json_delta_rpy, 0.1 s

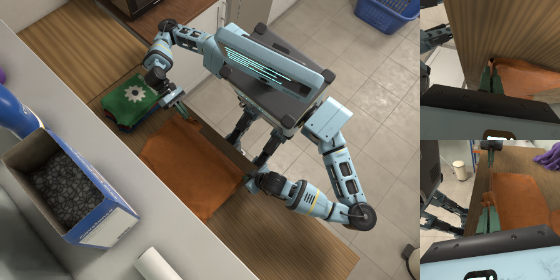R 337 -209 1034, 1 87 -49, 96 13 25, 3. L 339 150 952, 0 -51 -86, 100 0 0, 3. Base. Camera 696 253 2134, -29 -26 -92, -69 72 2

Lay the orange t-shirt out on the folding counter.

{"right": {"position": {"x": 7.7, "y": 0.2, "z": -2.5}, "rotation": {"roll": -1.0, "pitch": 2.6, "yaw": -1.6}, "grip": 0.00}, "left": {"position": {"x": 3.6, "y": -0.3, "z": -1.2}, "rotation": {"roll": 0.5, "pitch": 1.3, "yaw": 0.1}, "grip": 0.01}}
